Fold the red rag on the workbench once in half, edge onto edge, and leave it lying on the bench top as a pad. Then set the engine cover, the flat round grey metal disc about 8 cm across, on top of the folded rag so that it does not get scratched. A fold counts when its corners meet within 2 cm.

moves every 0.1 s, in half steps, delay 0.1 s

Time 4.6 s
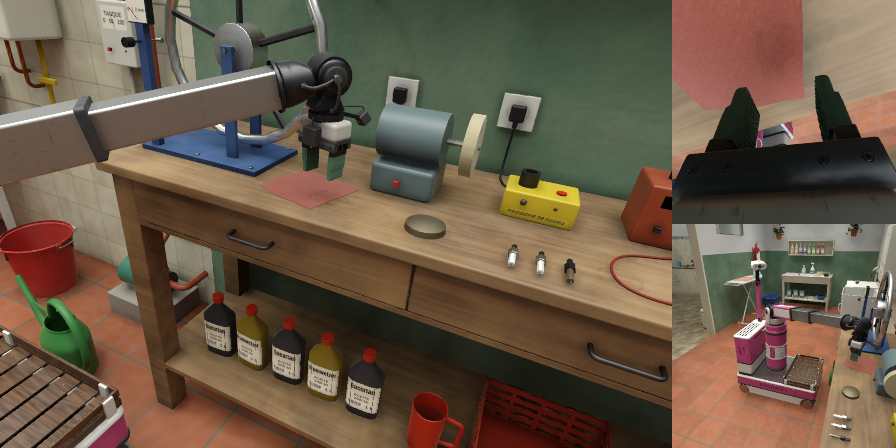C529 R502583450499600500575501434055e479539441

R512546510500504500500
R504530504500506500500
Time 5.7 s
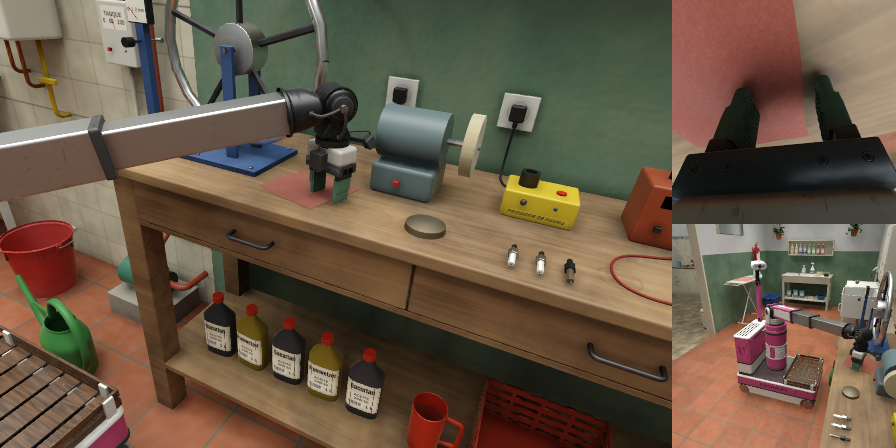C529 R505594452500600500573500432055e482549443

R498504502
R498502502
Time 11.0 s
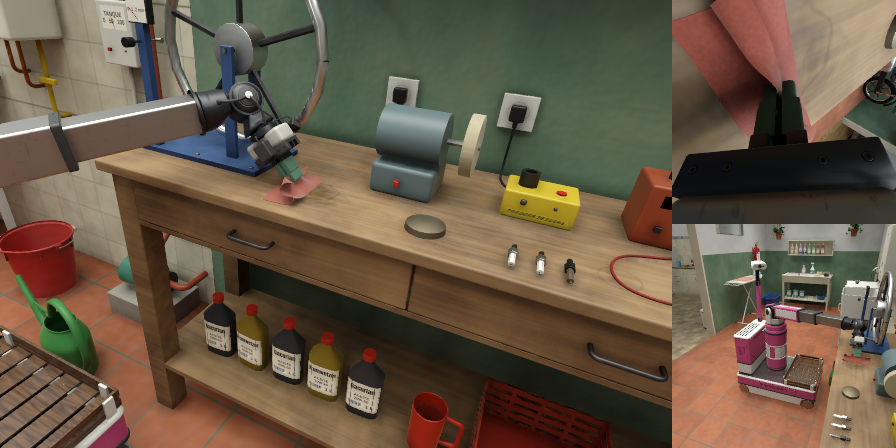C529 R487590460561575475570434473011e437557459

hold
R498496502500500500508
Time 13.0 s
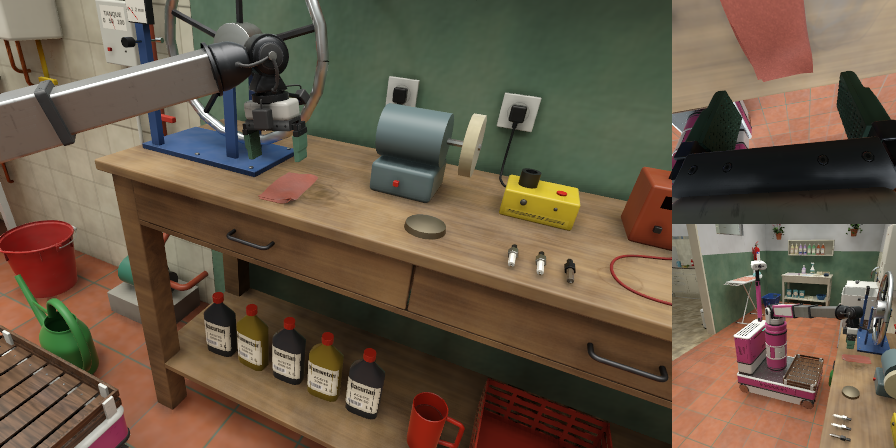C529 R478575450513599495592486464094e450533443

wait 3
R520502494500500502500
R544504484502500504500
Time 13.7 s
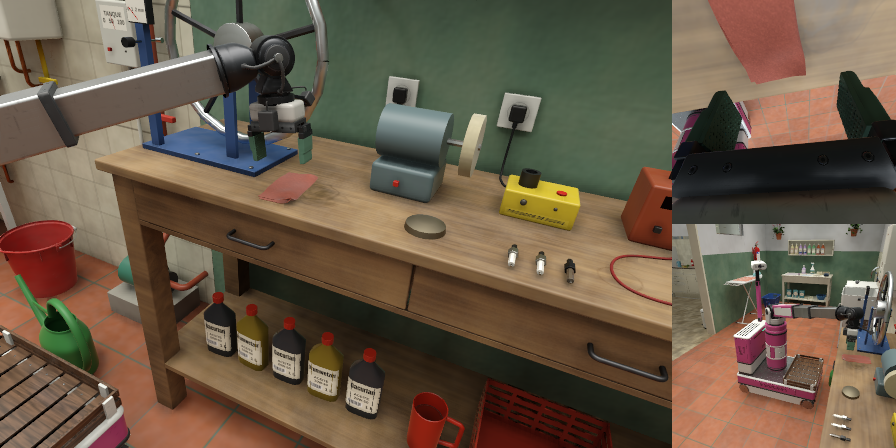C529 R482575448511599495592488464094e455533441

R604510461502500504500
R612510457502500504500
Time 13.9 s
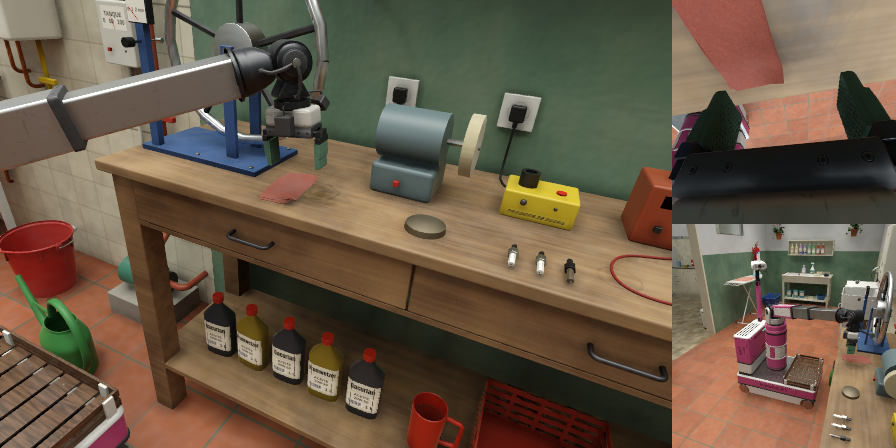C529 R491576445510599496592489463094e463534438

R616512453502500504500
R614512455502500504500
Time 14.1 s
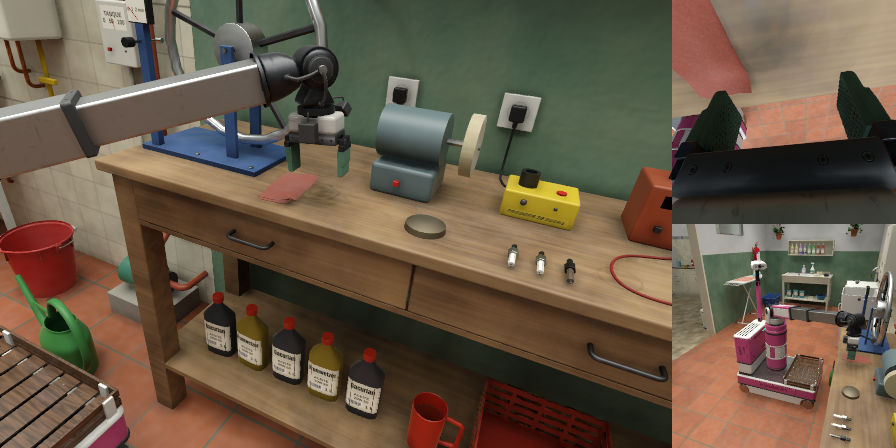C529 R502578441508600496593491463094e475535434

R616514455502500504500
R614514457502500504500
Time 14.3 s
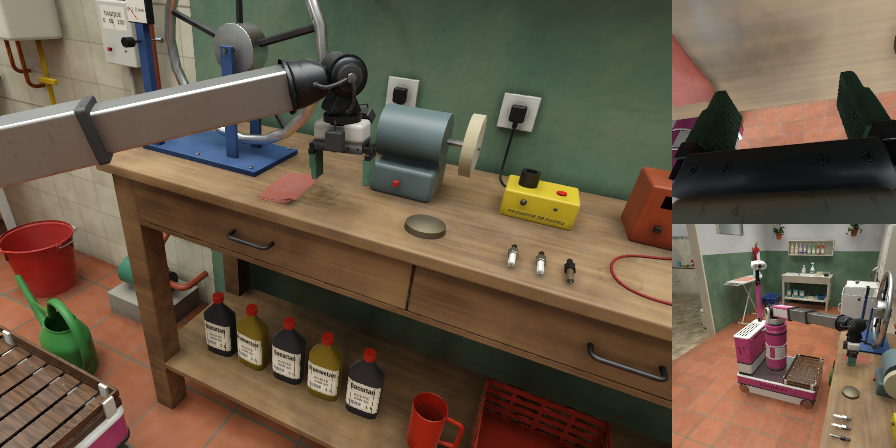C529 R514579436507600497593493463094e487536430

R610516457502500504500
R602518459502500504500
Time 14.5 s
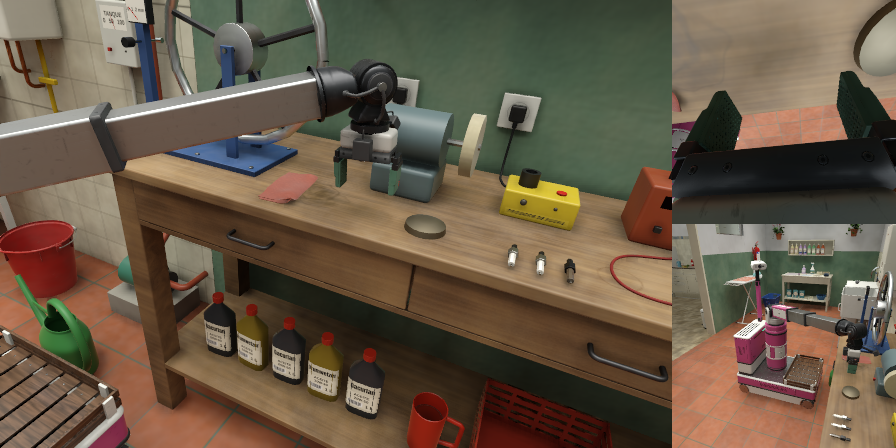C529 R526581432505600498593495463094e500537426

R590518465
R572516473500500504500
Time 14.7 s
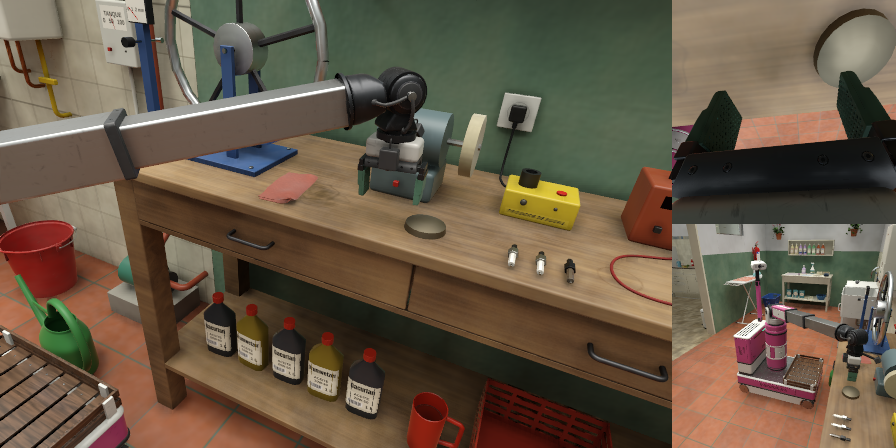C529 R536583427503600499593497463094e511539422

R552510481502502504500
R536506486502500504500
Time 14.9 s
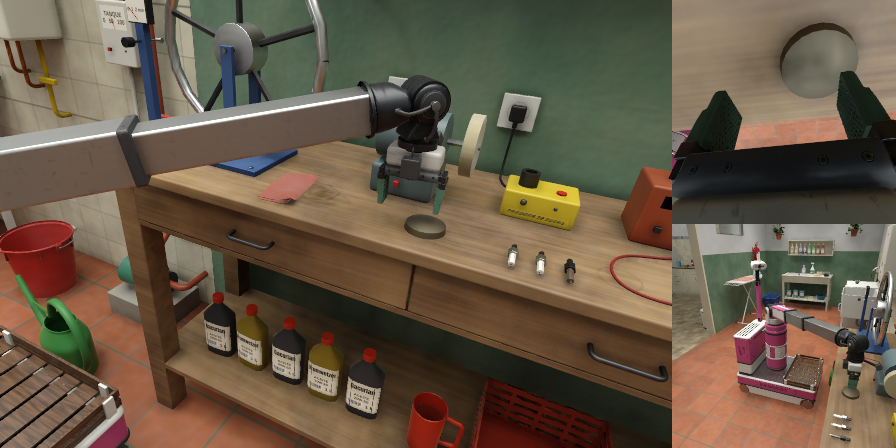C529 R544585424502600499593498463094e519541419

R518500494
R506498500500500500500
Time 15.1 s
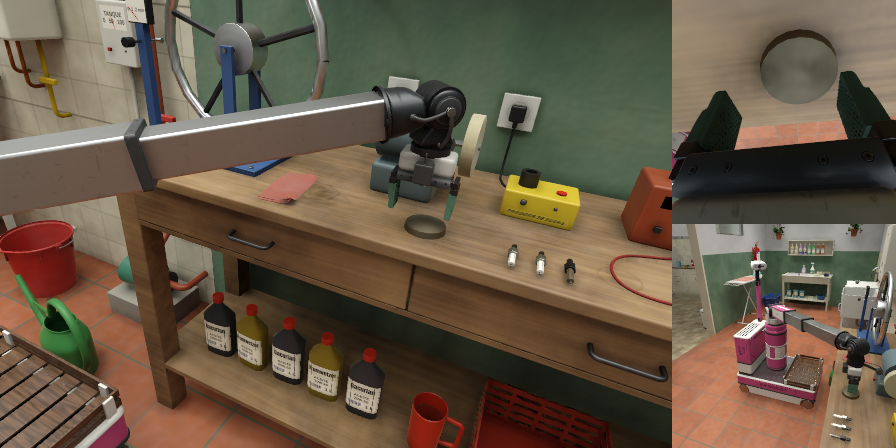C529 R549586423500600500593500463094e524542417

R498496502
hold
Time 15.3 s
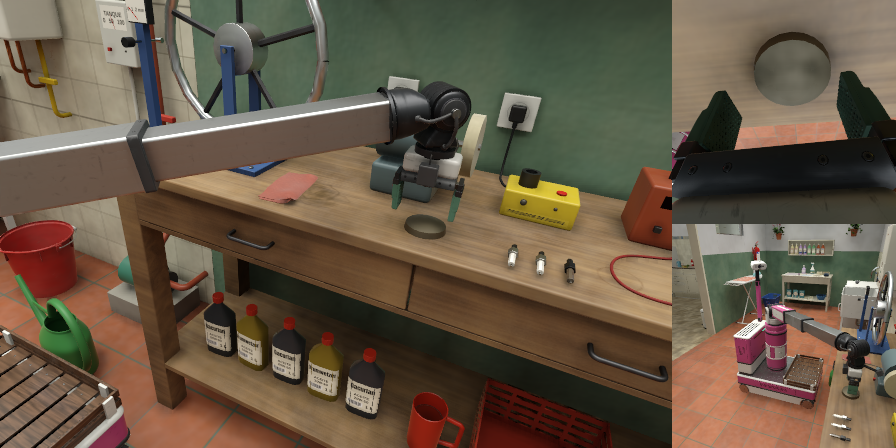C529 R550586422500600500593500463094e525542417

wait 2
R506506498
R510514498
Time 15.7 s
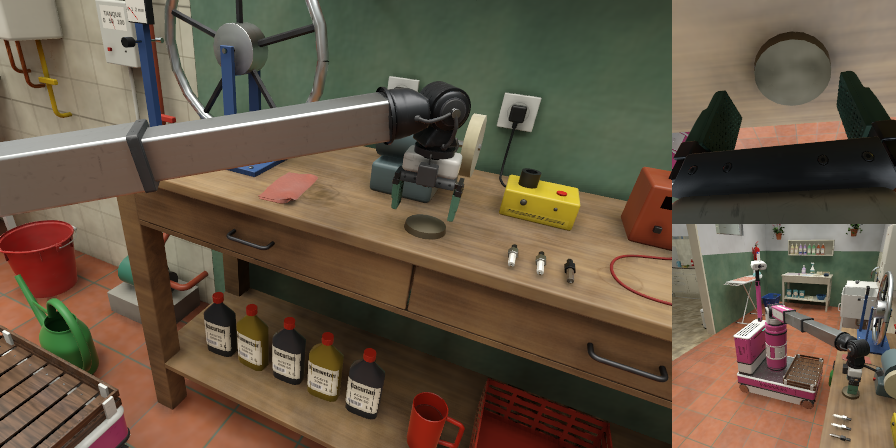C529 R549586422500600500593500463094e525542417

R512528498
R506536500
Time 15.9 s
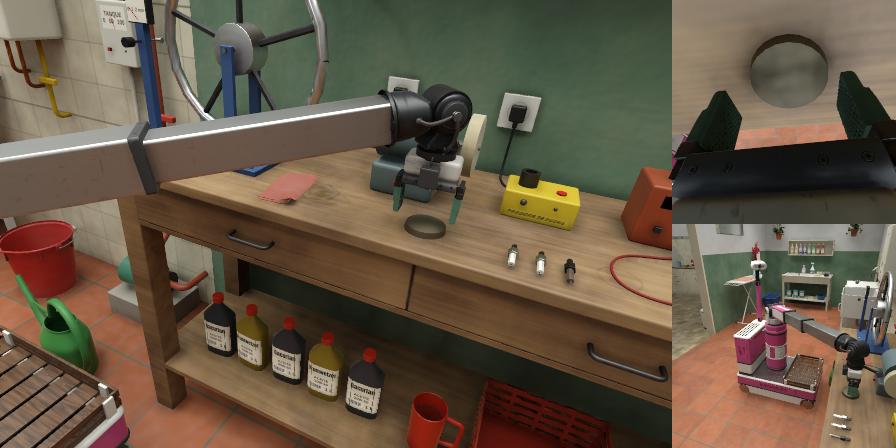C529 R551588422500600500593500463094e526543417

R502532500
R498518502
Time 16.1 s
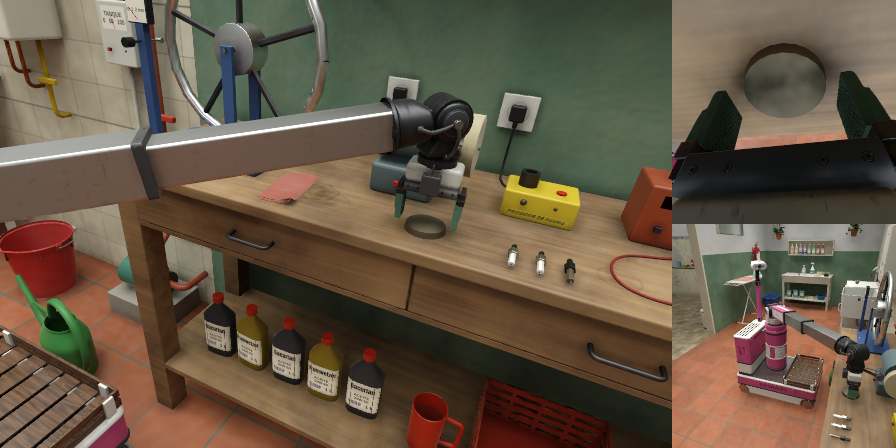C529 R552592422500600500593500463094e527547417

R498506502
hold
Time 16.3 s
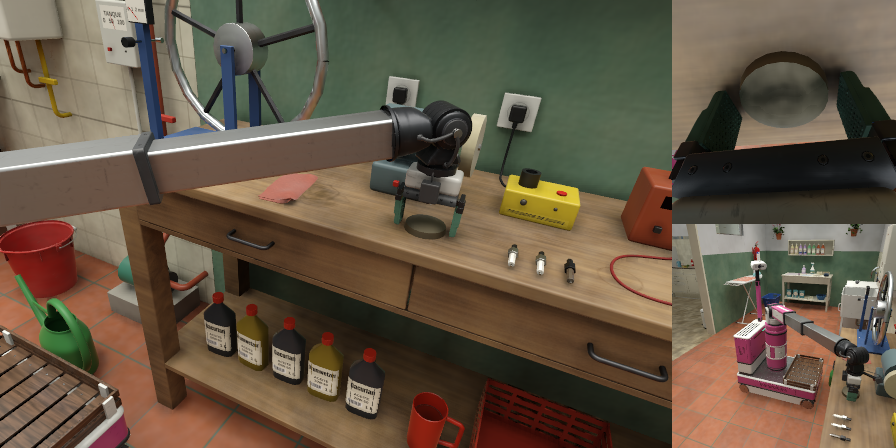C529 R552594422500600500593500463094e527549417

R500496502500500500476
hold
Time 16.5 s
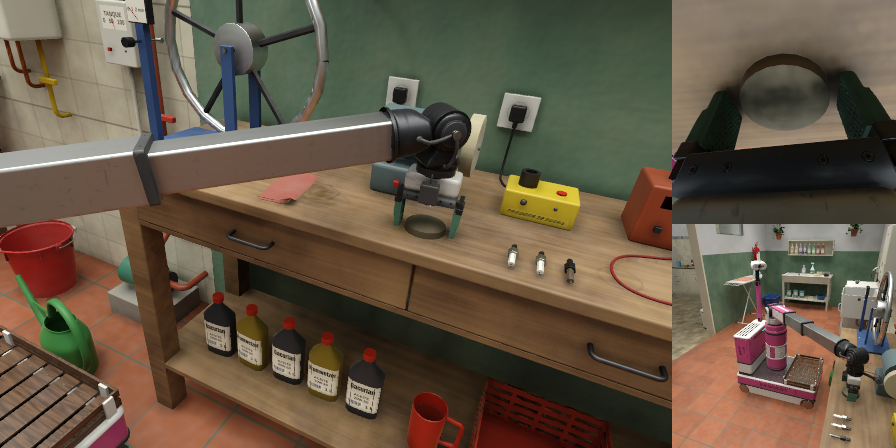C529 R552595422500600500593500463094e527550417

hold
hold
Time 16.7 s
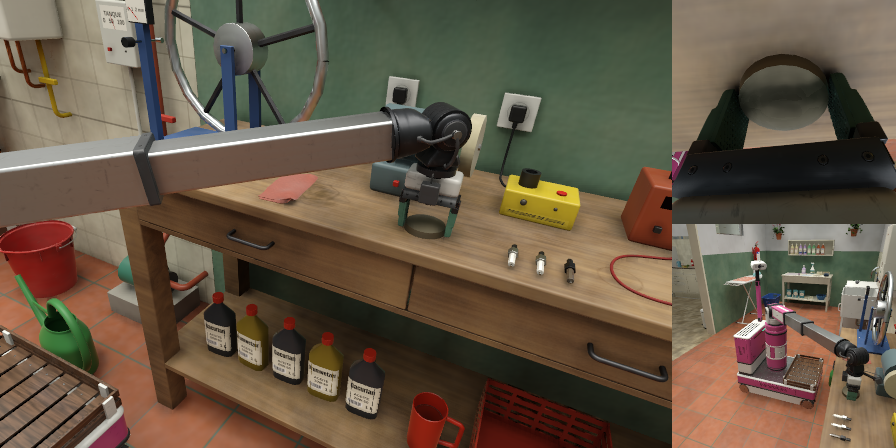C529 R552595422500600500593500463077e527549417

hold
R498496500500500500491
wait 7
R494480504
R488464508
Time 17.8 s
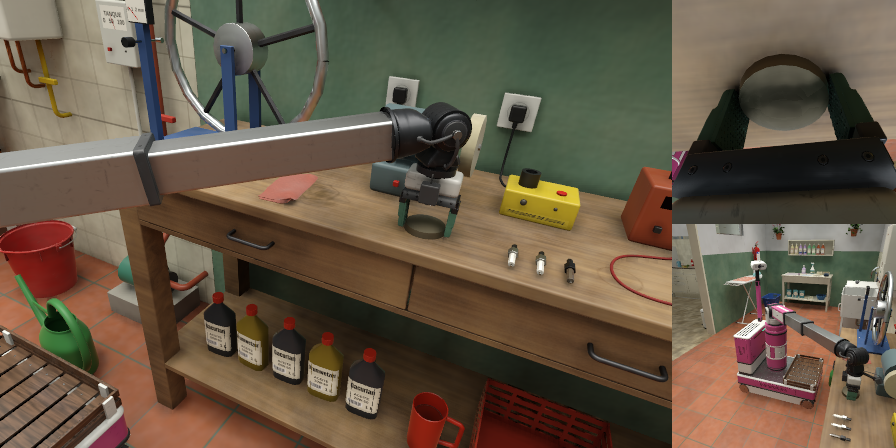C529 R552595422500600500593500463077e527549417

R472450516
R454450526
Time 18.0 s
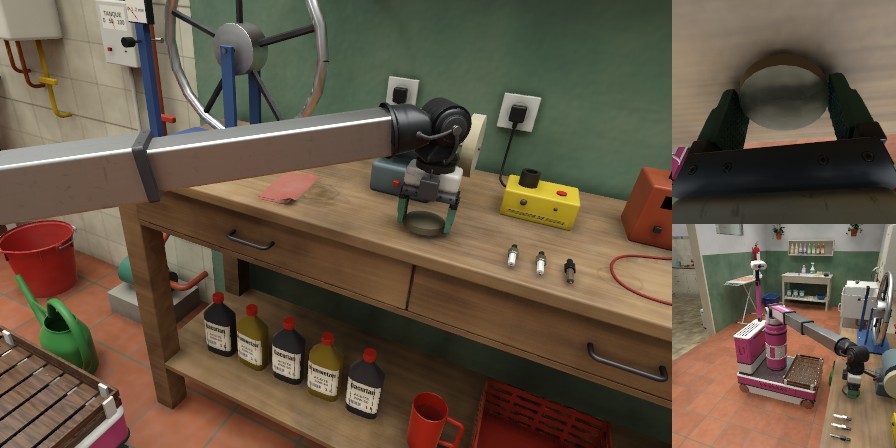C529 R551592423500600500593500463077e526547417

R432462539
R416480549
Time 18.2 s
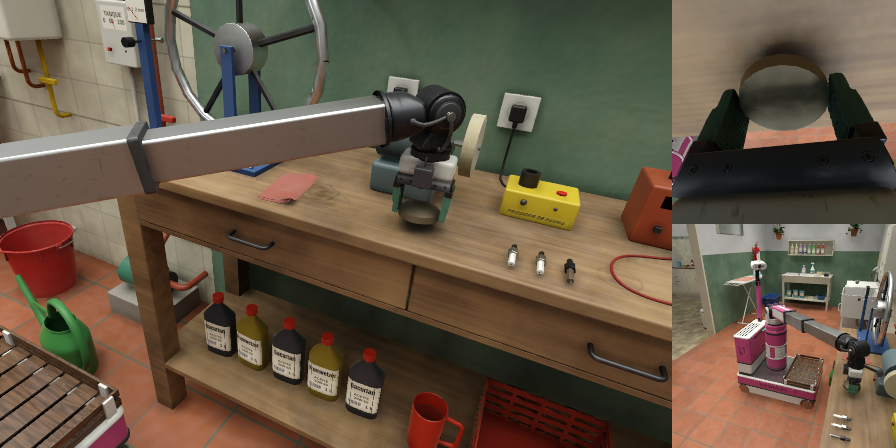C529 R547587425500600500593500463077e522542419

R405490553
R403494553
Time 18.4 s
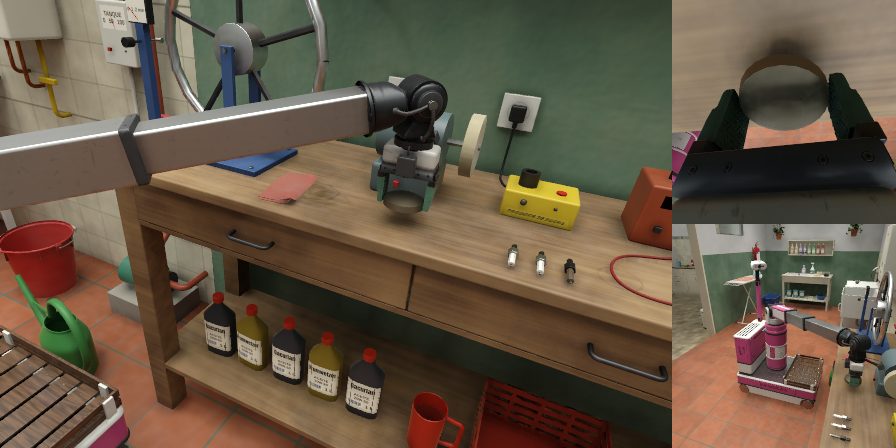C529 R539585429500600500593500463077e515541423

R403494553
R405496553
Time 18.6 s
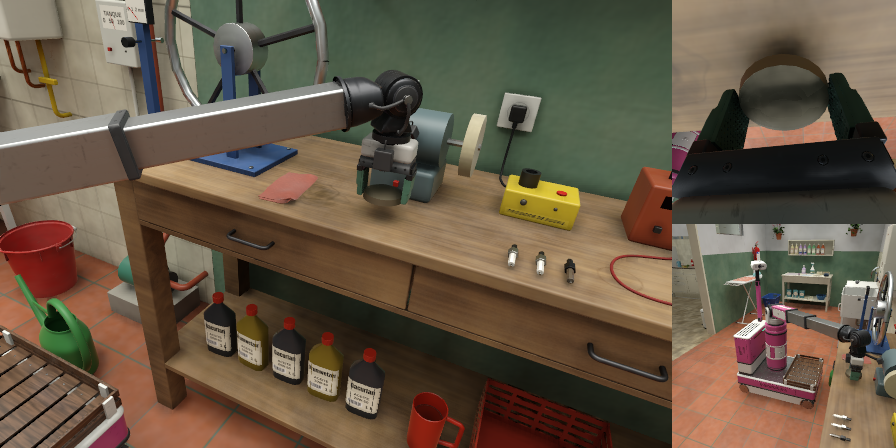C529 R529585435500600500593500463077e505540428

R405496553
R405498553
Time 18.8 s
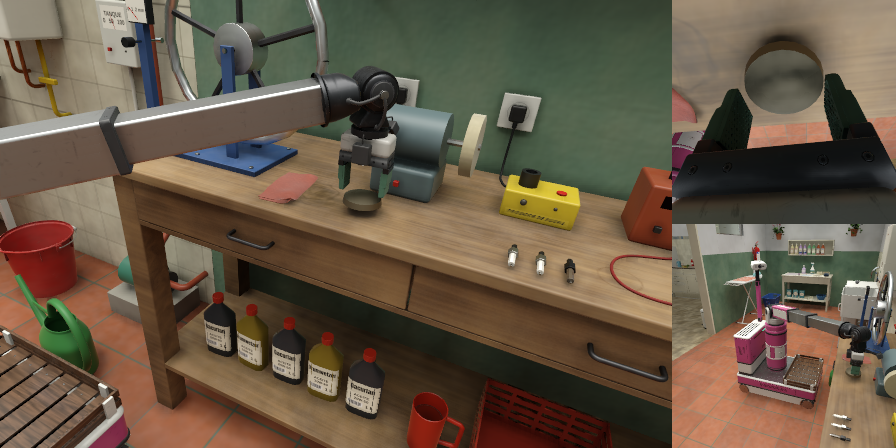C529 R520584440500600500593500463068e496540432

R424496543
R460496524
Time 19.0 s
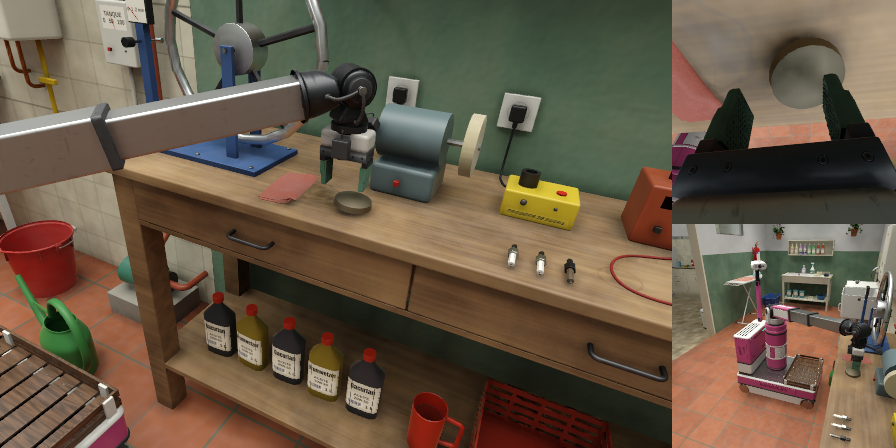C529 R510584445500600500593500463068e487540437

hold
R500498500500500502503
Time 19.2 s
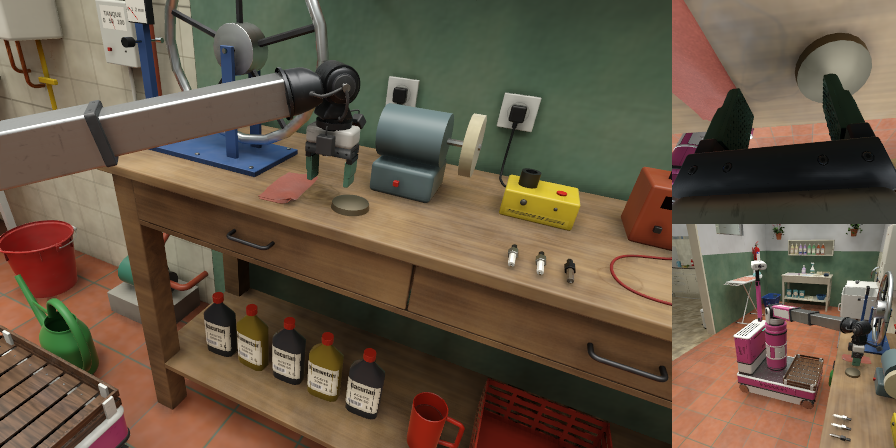C529 R505584448500600500593500463068e482540439

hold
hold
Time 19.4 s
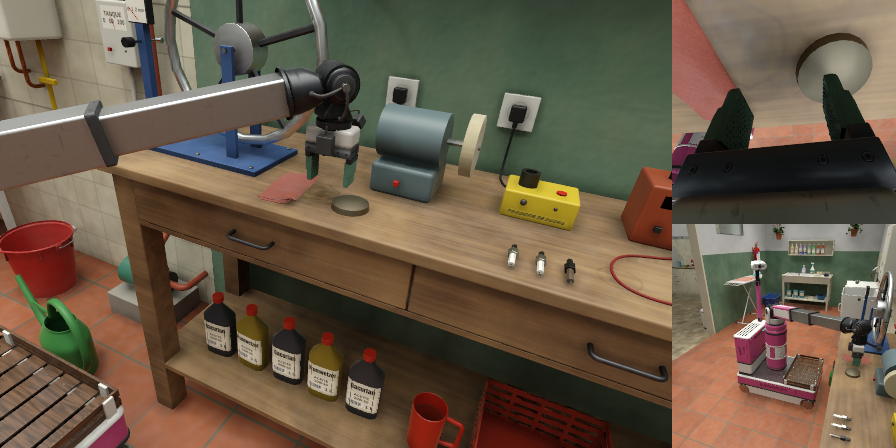C529 R505584448500600500593500463070e482540439

R512500492500500500523
R528502482
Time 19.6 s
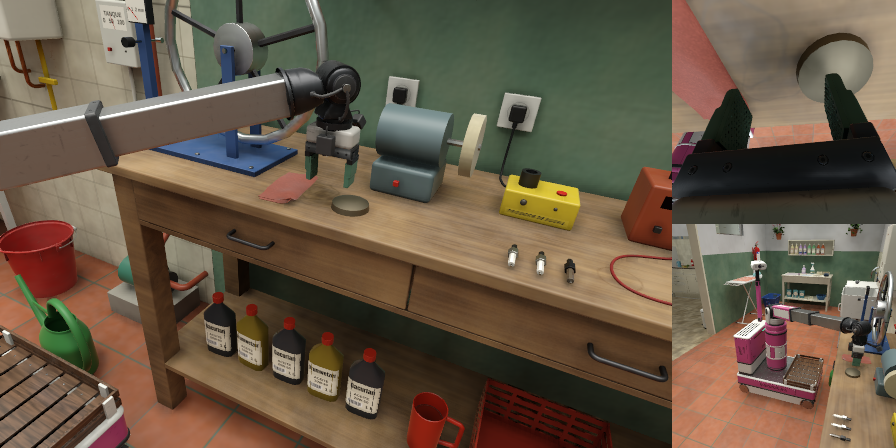C529 R505584448499600500593501463071e482540439

R540504474
R542506472
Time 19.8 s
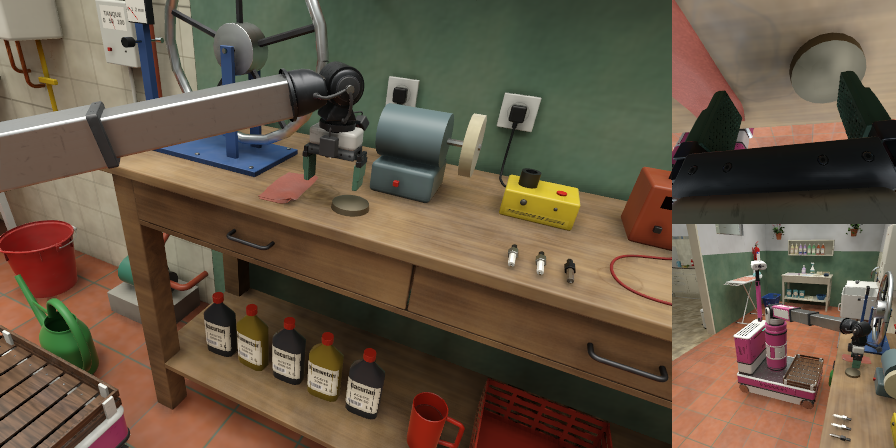C529 R508585446499600500593501463094e485541438

R536504476500500498500
R526502484
